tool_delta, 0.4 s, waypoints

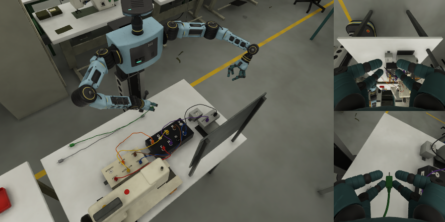R -35 1171 823, 51 74 44, 81 -24 -53, 20, tips 19 -19 109, 19 18 108, -19 13 129, -19 -14 130. L 519 1052 1007, -39 87 -31, 61 -1 -79, 24, tips 19 20 109, 19 -20 109, -19 -21 131, -19 21 131. Base. Camera 1306, 5 83 56, 100 -6 0

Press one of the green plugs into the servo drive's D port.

R489544476507480473501t500500500i500500501m500485493r500516493 L500500500500500500499i500500500m500500499r500500500 B500500500
